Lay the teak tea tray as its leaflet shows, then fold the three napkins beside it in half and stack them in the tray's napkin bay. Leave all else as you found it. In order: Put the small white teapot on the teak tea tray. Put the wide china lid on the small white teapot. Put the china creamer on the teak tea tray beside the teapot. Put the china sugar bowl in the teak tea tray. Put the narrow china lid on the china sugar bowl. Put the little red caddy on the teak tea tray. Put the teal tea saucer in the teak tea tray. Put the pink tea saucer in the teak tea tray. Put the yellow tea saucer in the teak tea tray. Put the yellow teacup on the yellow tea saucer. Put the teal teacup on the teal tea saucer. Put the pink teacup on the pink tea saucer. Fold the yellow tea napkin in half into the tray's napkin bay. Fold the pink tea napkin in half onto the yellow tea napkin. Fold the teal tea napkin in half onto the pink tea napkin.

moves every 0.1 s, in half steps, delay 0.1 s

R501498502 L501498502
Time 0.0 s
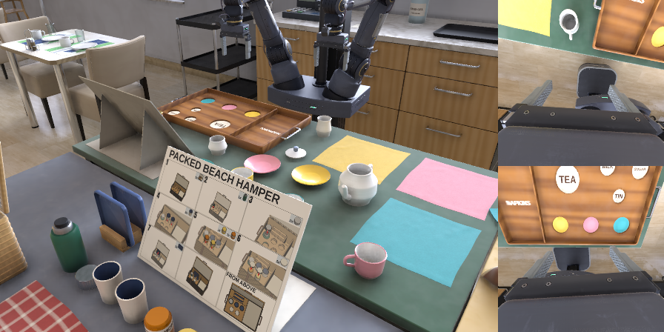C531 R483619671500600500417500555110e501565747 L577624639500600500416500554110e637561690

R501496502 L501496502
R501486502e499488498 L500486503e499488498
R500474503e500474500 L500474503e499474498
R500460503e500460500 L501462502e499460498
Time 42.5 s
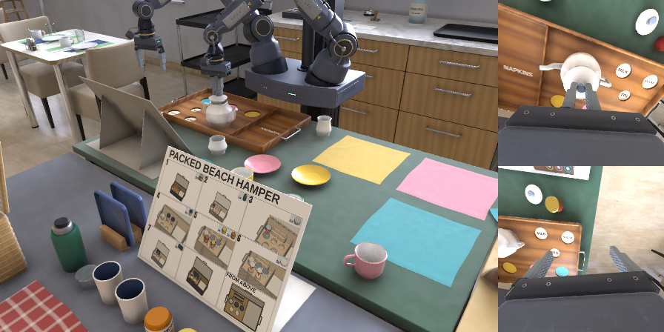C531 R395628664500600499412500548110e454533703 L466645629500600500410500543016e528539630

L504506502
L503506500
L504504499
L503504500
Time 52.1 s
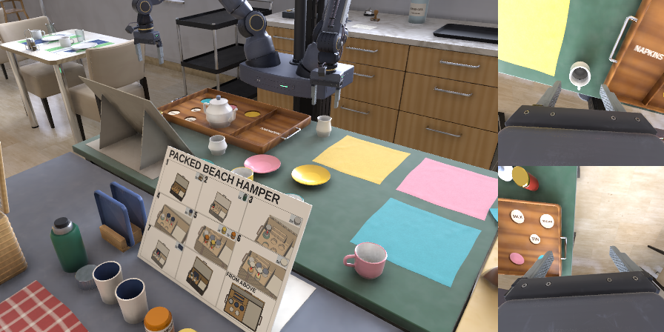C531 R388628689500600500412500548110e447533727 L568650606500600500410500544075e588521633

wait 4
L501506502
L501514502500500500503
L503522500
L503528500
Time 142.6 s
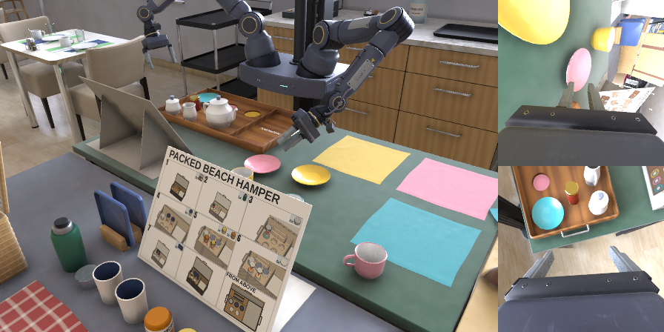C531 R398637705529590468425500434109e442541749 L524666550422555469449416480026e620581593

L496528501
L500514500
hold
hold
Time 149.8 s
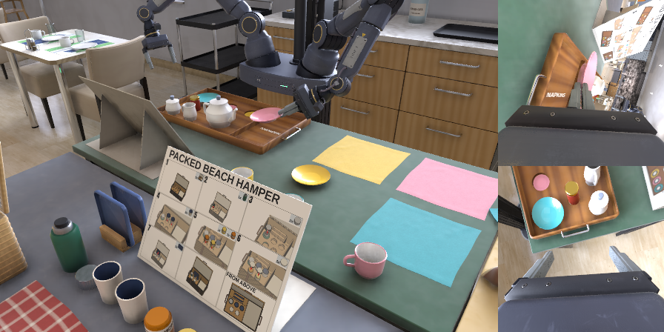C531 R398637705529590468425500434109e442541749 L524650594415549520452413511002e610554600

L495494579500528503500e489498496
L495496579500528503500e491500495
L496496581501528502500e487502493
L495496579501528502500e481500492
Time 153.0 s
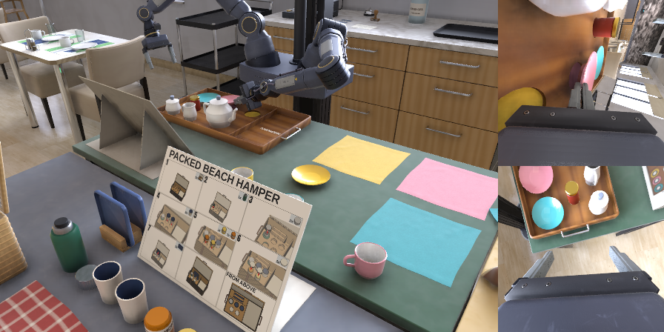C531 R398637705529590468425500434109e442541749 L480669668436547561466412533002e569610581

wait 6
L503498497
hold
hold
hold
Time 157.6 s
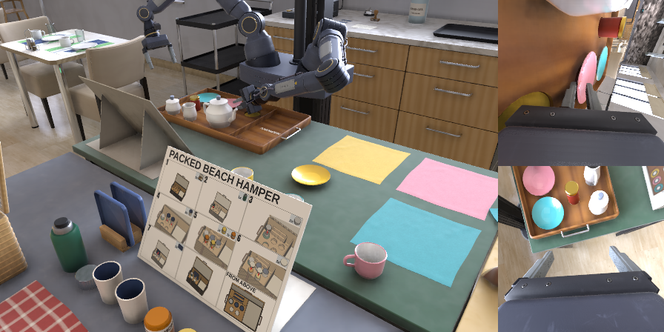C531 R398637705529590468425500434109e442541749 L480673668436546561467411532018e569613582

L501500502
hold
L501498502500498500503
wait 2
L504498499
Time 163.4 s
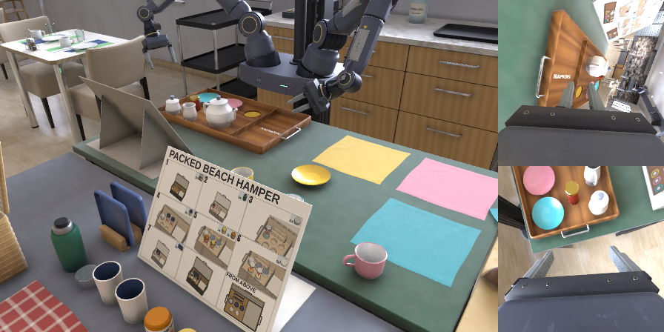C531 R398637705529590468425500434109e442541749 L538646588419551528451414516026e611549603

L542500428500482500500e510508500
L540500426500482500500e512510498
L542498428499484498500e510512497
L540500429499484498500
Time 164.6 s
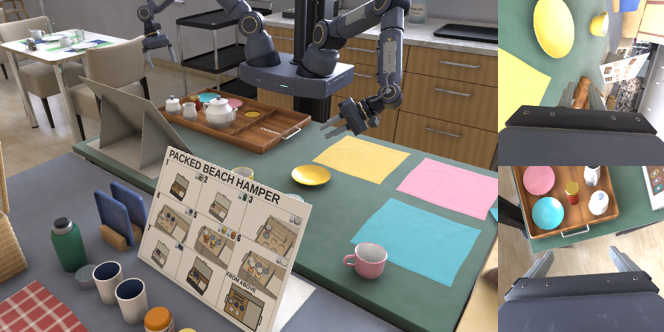C531 R398637705529590468425500434109e442541749 L560652544415553500447415499026e615563597

L525532429499486498500e497552474
L523536430499486498500
L516540441499488498500
L509548457500492500500
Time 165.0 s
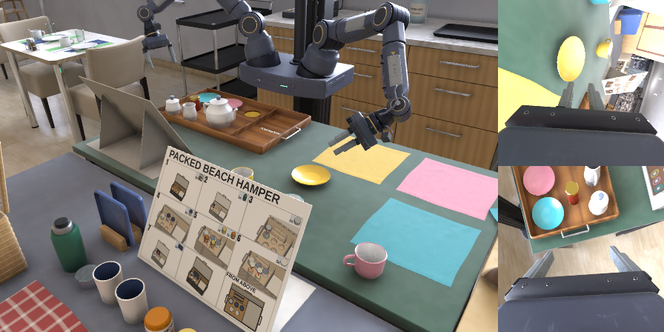C531 R398637705529590468425500434109e442541749 L564661529416554492446416495026e614574591

L501552476e481548479
L495552491
L492538499
L493530501
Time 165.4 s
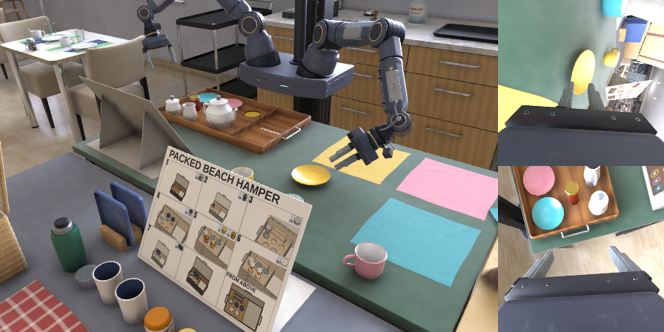C531 R398637705529590468425500434109e442541749 L563670526416554492446416494026e611584588

L497514500
hold
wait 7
L500498503
hold
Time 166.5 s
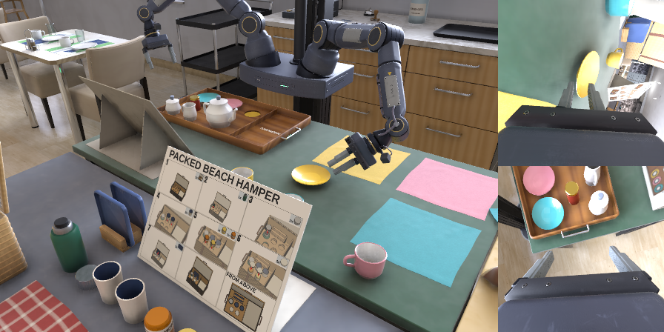C531 R398637705529590468425500434109e442541749 L563672526416554492446416494026e611585587

L500498503
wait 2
L501500502
L498504501499498498500
L496508501
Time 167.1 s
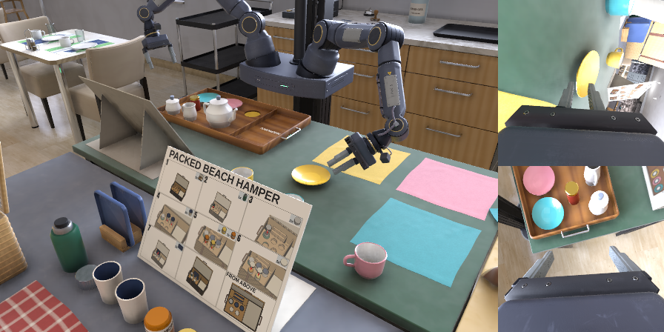C531 R398637705529590468425500434109e442541749 L563672526416554491446416494026e611585587

L496510501
L494510499
L493510501
L490506500
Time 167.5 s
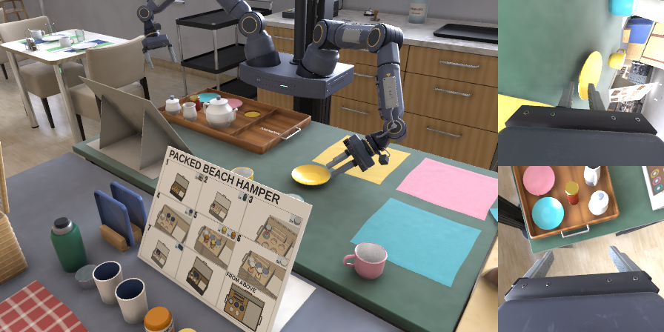C531 R398637705529590468425500434109e442541749 L561674526417555491446416494026e610587587

L490502500
L487498500
L486498501
L487498500
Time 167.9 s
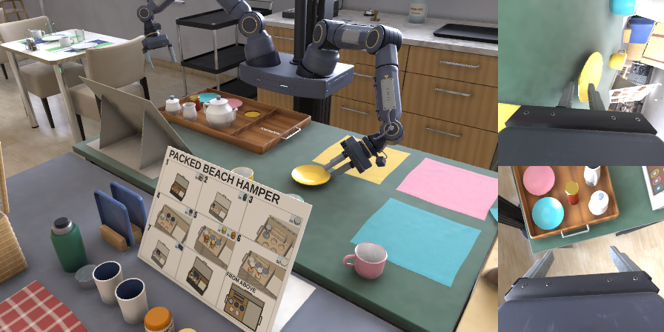C531 R398637705529590468425500434109e442541749 L558675526417555491446416494026e609587586

L492498499
hold
hold
hold
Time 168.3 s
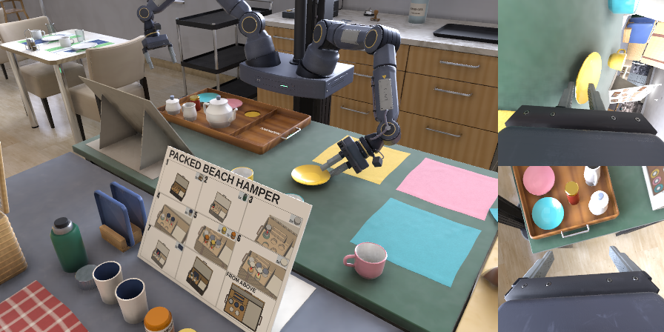C531 R398637705529590468425500434109e442541749 L557675526417555491446416494026e608587586

L501498502500498500474
hold
hold
hold
hold
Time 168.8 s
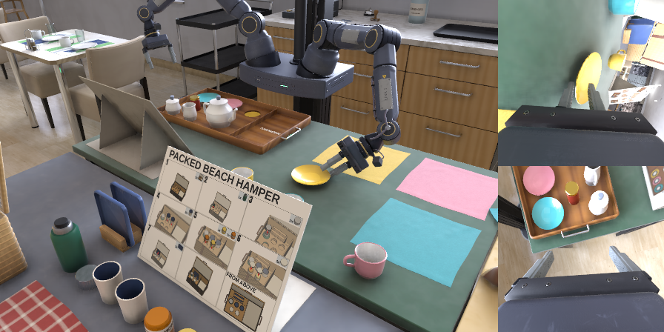C531 R398637705529590468425500434109e442541749 L557675526417555490446416493014e608586586

hold
hold
hold
hold
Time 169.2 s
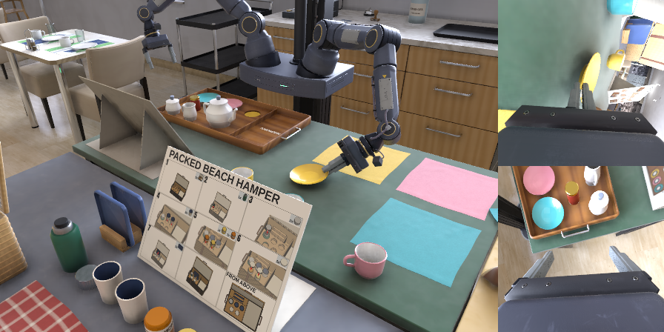C531 R398637705529590468425500434109e442541749 L557675526416554490447416493004e608587586

hold
L503498503
L503492503
L504484505500502497500
L505478506
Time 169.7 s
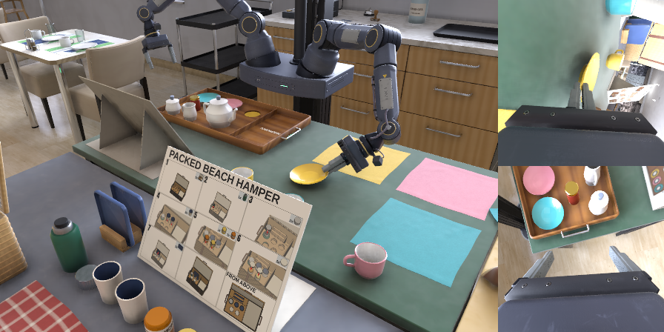C531 R398637705529590468425500434109e442541749 L557673526416554490447416494003e609585586

L504472505
L503464503
L501466504
L501470504500502500500
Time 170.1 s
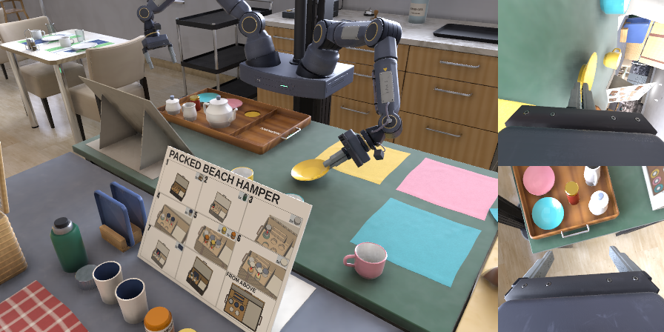C531 R398637705529590468425500434109e442541749 L558667526417555490445417494003e608579587

L501478504e505486506
L503482503
hold
L501496502
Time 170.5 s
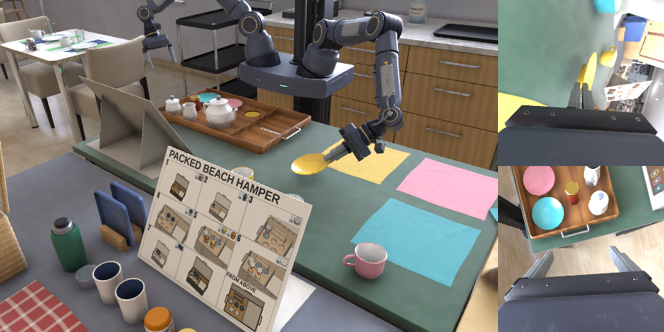C531 R398637705529590468425500434109e442541749 L558664527417555491445417494003e609577588

hold
hold
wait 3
L499492511498502501500
L496486521498506501500
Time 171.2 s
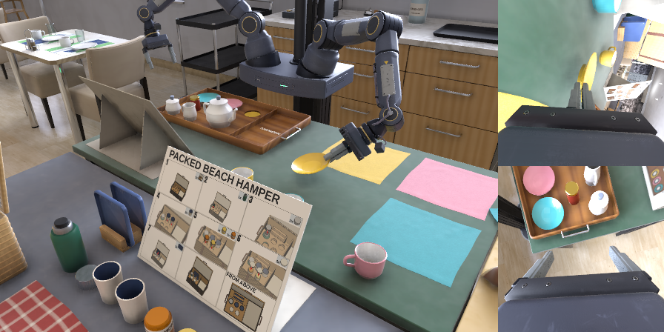C531 R398637705529590468425500434109e442541749 L558664527417555492445417495003e609576588

L492476532498508501500
L487472541500512500500
L484466554501516502500
L484462562501520502500
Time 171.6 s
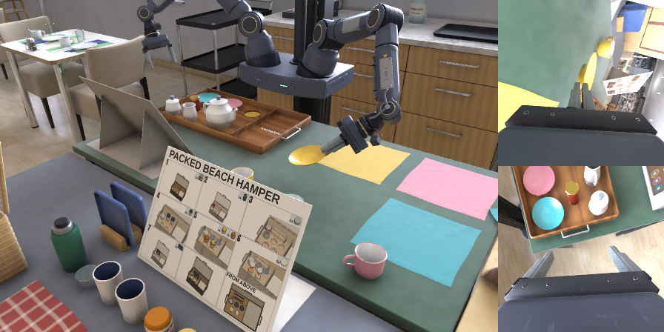C531 R398637705529590468425500434109e442541749 L555658535416555498445416499003e609570591

L482462566500520503500
L477468567498522501500e500466516
L476476566500524500500e497474513
L476484566500528500500
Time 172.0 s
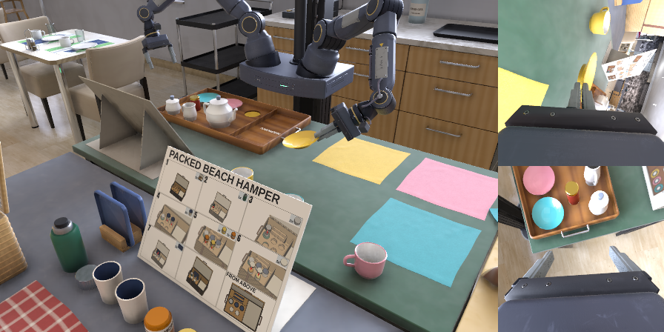C531 R398637705529590468425500434109e442541749 L550652550417555513446416509003e609562594

L473490565501528502500
L473494565501528502500
L473496565500528500500
L475496564500528500500
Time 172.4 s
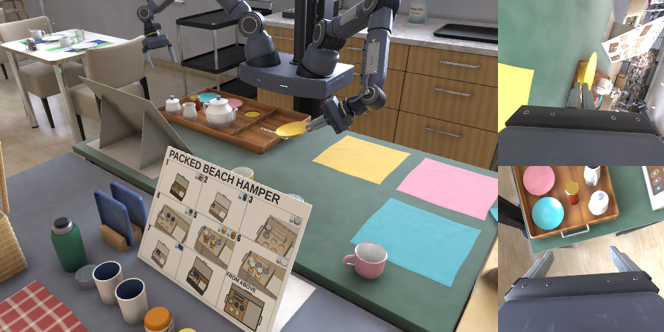C531 R398637705529590468425500434109e442541749 L545651562421555527449416518003e605559594

L474496563500526500500e469486497
L473496565498528501500e465484498
L475496564498528501500e459484497
L476496563500528500500e460486499
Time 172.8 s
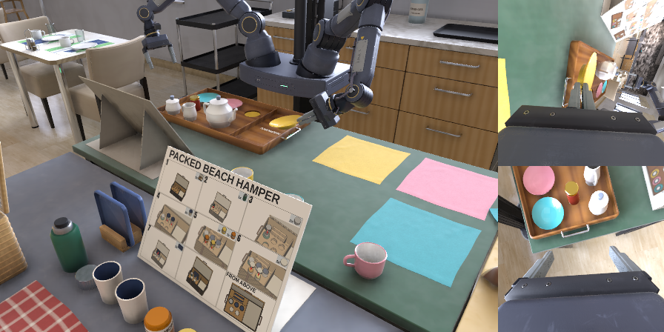C531 R398637705529590468425500434109e442541749 L539651577429555544454416530003e598555594

L475496561500528500500e460488499
L475496564500528500500e456486500
L475496564500526500500e457488501
L475496564500528500500e453488502
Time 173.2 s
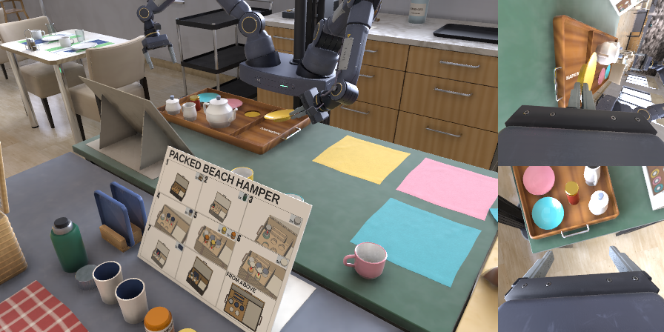C531 R398637705529590468425500434109e442541749 L533650590439555557460417538003e590552594

L475496564500528500500e450490502
L477496560500528500500e456490502
L476498563500528500500e450490505
L476498563500528500500e444490507
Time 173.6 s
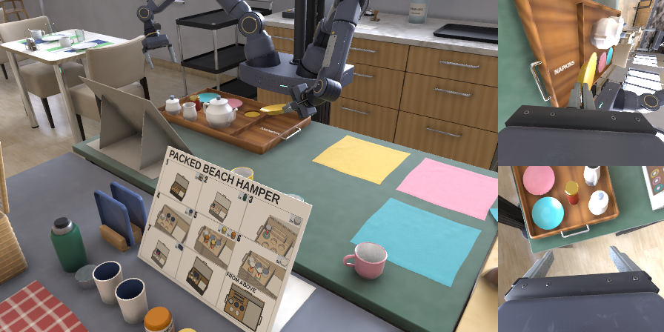C531 R398637705529590468425500434109e442541749 L528650602452556568469417546003e580550595

L478496562500526500500e439490511
L478496562502526499500e442492511
L477496560500528500500e446494513
L477496560500528500500e443494515
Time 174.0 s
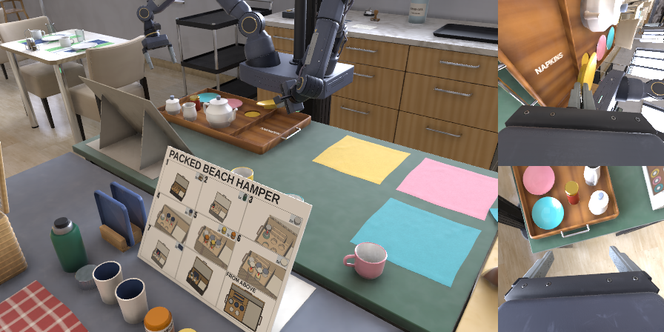C531 R398637705529590468425500434109e442541749 L523650613464556575476417551003e568548598

L475498561501528502500e441496517
L473500558501526502500e440498518
L467502558500520500500e437500520
L463506556500514500500
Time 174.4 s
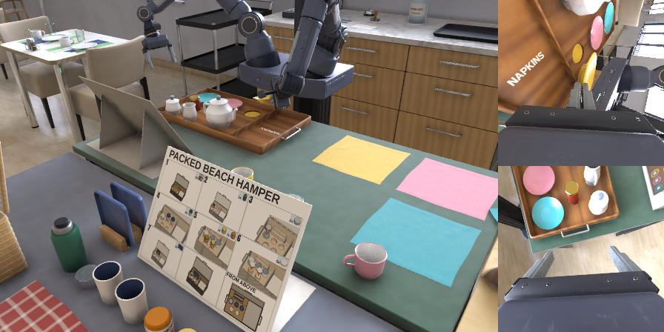C531 R398637705529590468425500434109e442541749 L517650625478556580486417554003e556547602

L459510554500510500500
L455512552500510500500
L450512553500510500500
L453516551501508502500
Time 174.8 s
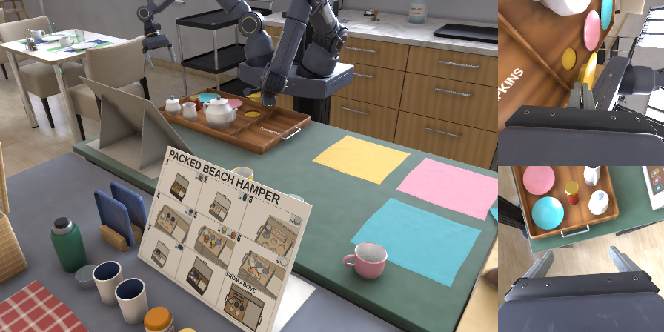C531 R398637705529590468425500434109e442541749 L506653638485556582490417555003e546549605

L460526543501506502500
L471536534e463534496
L484542518500502500500e474536490
L495544507e480542485
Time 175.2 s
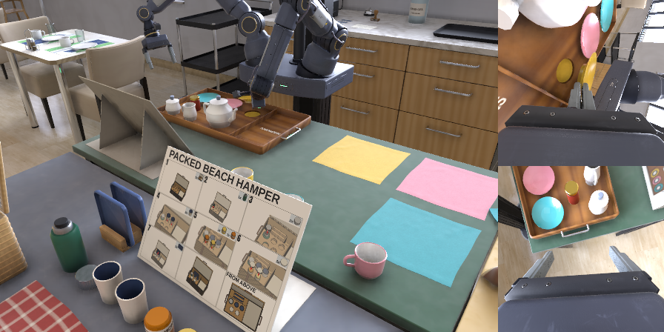C531 R398637705529590468425500434109e442541749 L500660644487556582492417555003e538555605

L500536500e487534487
L503526500
L503514500
hold
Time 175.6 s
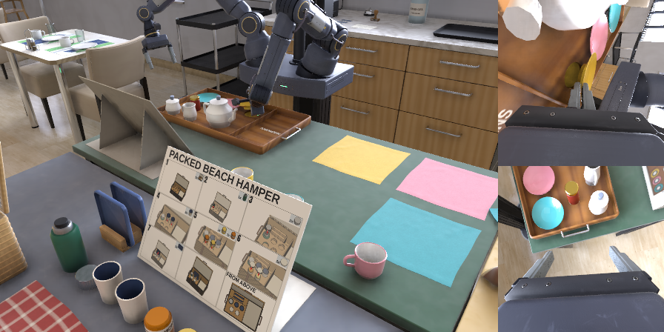C531 R398637705529590468425500434109e442541749 L500666644487556582492417555003e536560603

hold
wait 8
L504498499
hold
hold
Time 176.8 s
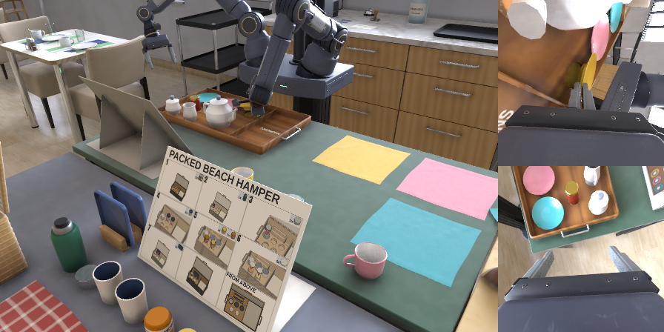C531 R398637705529590468425500434109e442541749 L501666644487556582492417555003e536560603

hold
L503500500
hold
L502502499
L502504499
L503504500
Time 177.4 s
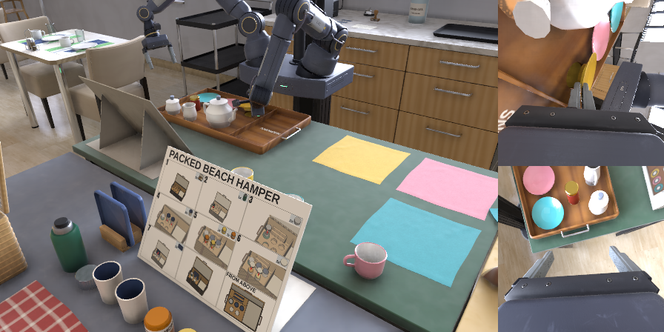C531 R398637705529590468425500434109e442541749 L500667643487556582492417555003e536561603

L503504500
L503504500
L503506500
L503506500
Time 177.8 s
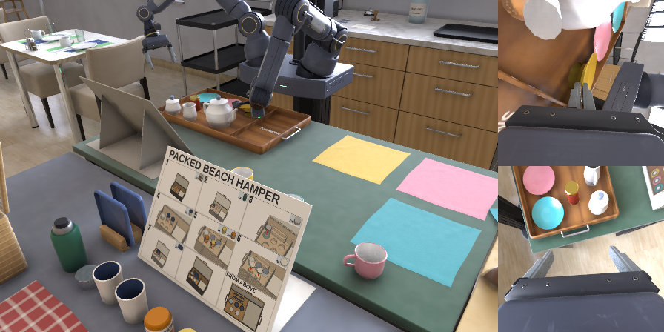C531 R398637705529590468425500434109e442541749 L501668643487556582492417555003e535562602

L503504500
L502504499
L502504499
L503504500
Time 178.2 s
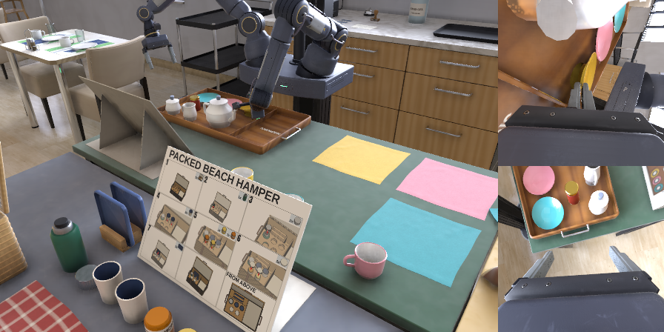C531 R398637705529590468425500434109e442541749 L500669643487556582492417555003e535563602

L503504500
L503504500
L503504500
L503504500
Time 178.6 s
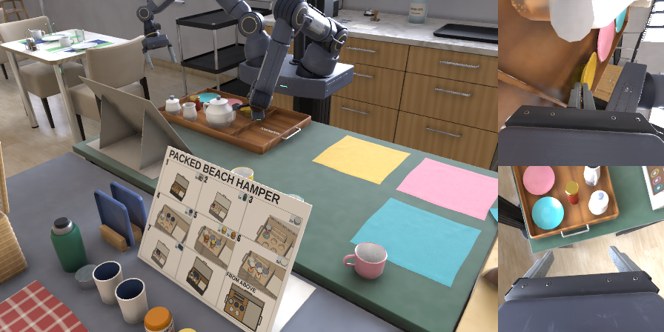C531 R398637705529590468425500434109e442541749 L501670643487555582492417555003e535564602

L503498500
hold
L501496502
hold
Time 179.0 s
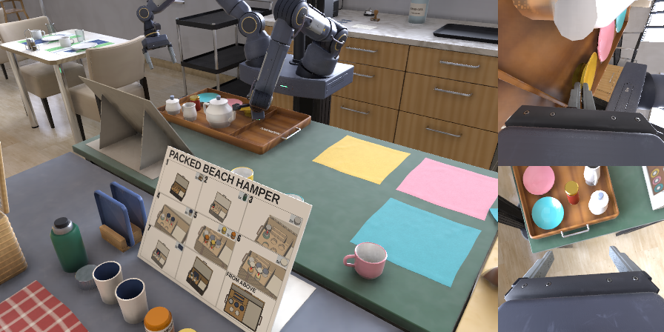C531 R398637705529590468425500434109e442541749 L501670643487556582492417555003e535564602

hold
hold
L503498500500500500514
L503498500500500500506
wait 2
L503500500
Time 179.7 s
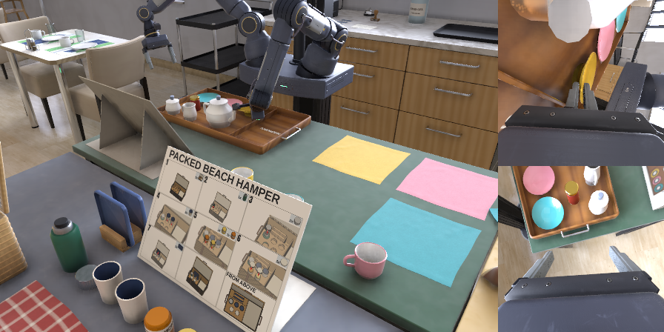C531 R398637705529590468425500434109e442541749 L501670643488556582492417555008e534564602

L501500502500500500505
hold
hold
hold
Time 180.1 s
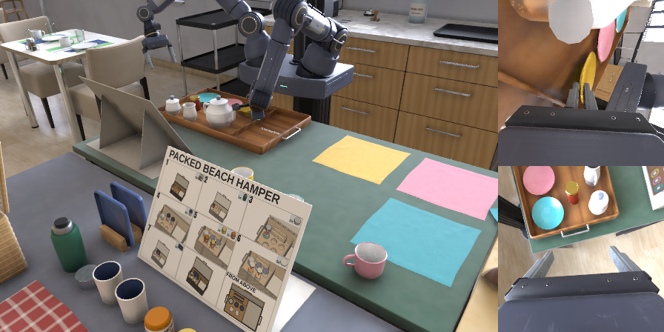C531 R398637705529590468425500434109e442541749 L500670643488556582492417555013e534564602

hold
L503500500500500500506
hold
L503500503500500500505
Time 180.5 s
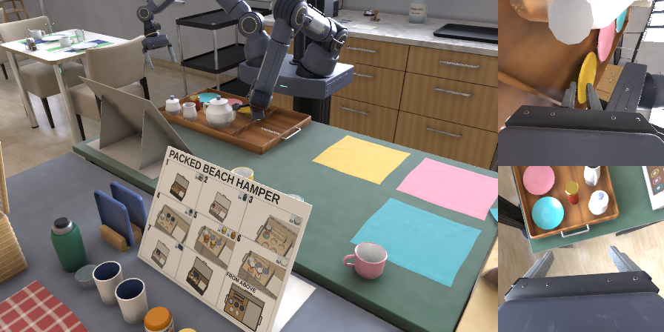C531 R398637705529590468425500434109e442541749 L500670643488556582491417555019e534564602

hold
L503500503501500502505
hold
L501500502500500500505
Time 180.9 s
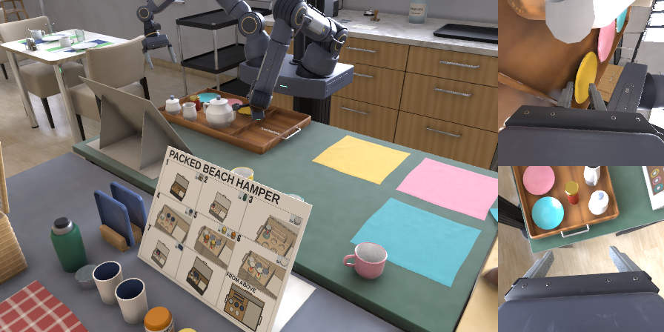C531 R398637705529590468425500434109e442541749 L500670644488556582492417555030e534564602

hold
hold
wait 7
L503498497
L503496495
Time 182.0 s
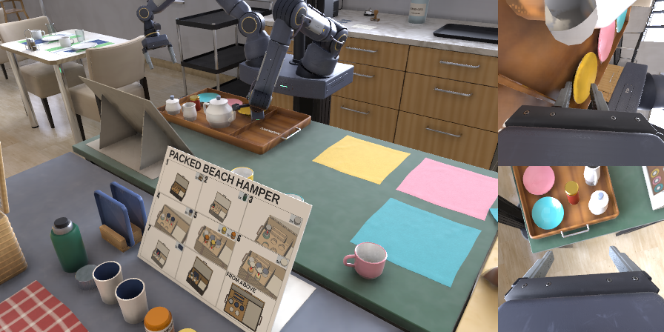C531 R398637705529590468425500434109e442541749 L500671644488556582491417555035e534564602

L504494489
L504492486
L506492485
L504492486
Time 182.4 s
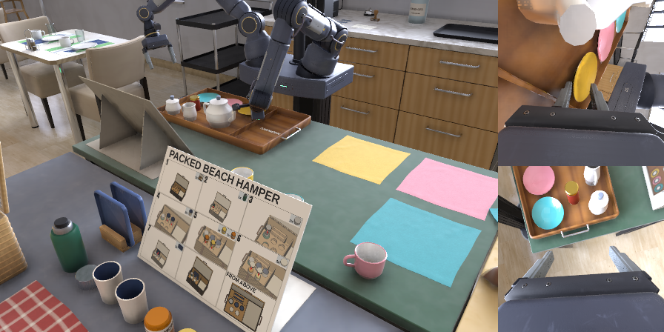C531 R398637705529590468425500434109e442541749 L501669642488556582492417555035e535563602

L506490488
L504488489
L504486492
L502486493
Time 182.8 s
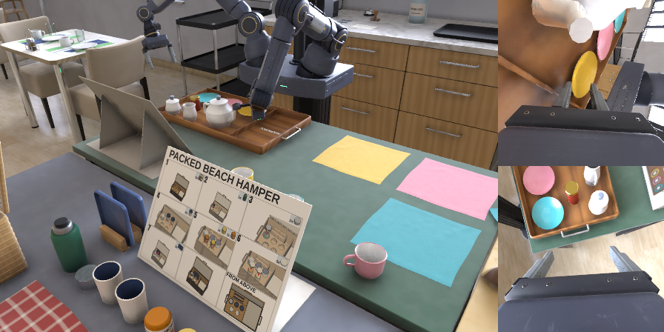C531 R398637705529590468425500434109e442541749 L501667639488556582491417555035e536562602

L503484495
L503484495
L503484495
L503484495
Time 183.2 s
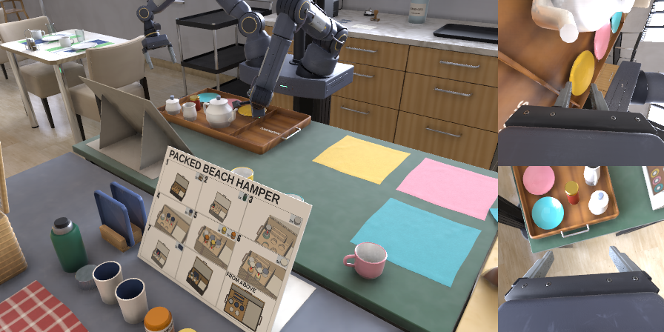C531 R398637705529590468425500434109e442541749 L501664638488556582492417555035e537559603

L503484495
L503484495
L503484495
L503482495
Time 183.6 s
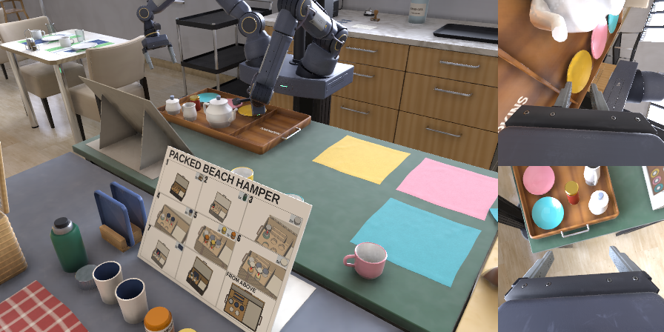C531 R398637705529590468425500434109e442541749 L501661637488556582491417555035e538557604

L505484496
L505484496
L502486496
L502490496
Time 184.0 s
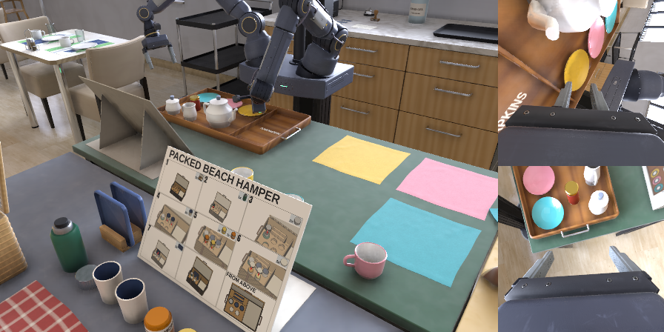C531 R398637705529590468425500434109e442541749 L502658635488556582491417555035e539555604

hold
L503498500
hold
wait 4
L504494492498498501504
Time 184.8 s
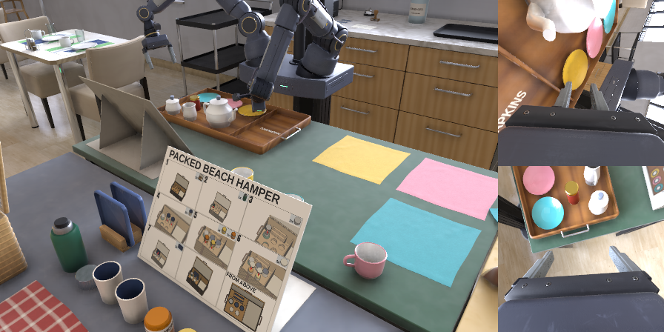C531 R398637705529590468425500434109e442541749 L502657635488556582492417555035e539554605

L506490482498496501512
L507482471498492501500e522490492
L509478460499490498524e528488493
L510472448497486500500
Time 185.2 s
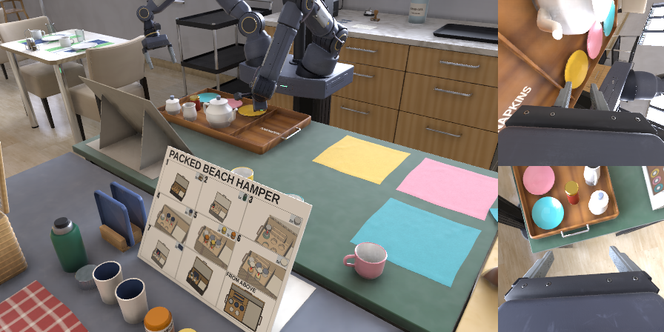C531 R398637705529590468425500434109e442541749 L503654628483557580488418556057e543552604

L511468440496484498521
L511464437496482498500
L509466438497484500512
L510466436497482500500
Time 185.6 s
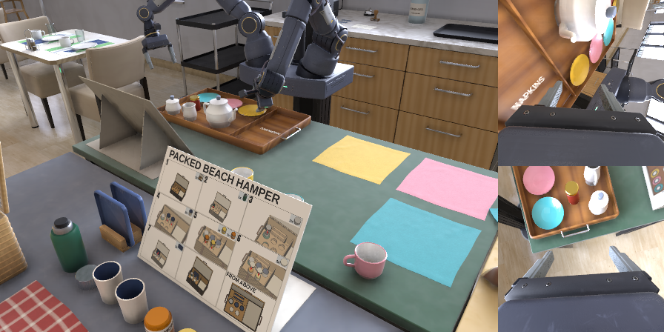C531 R398637705529590468425500434109e443541749 L504647617475559577481419556083e550548604

L511466437496484498508
L510470446497486500500
L509476454497488500504
L505482465497490500500
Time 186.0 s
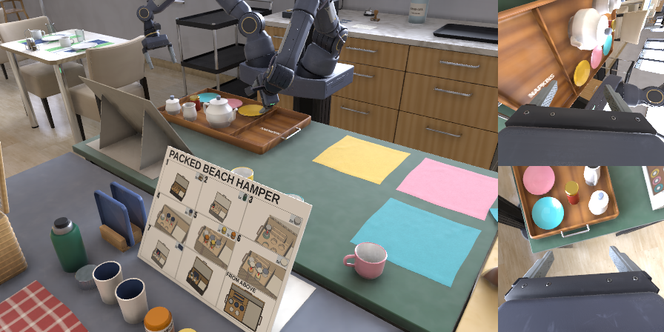C531 R398637705529590468425500434109e443541749 L506641605467561572475421556095e554545604

L504486476497492500500
L504492489
L505496496
hold
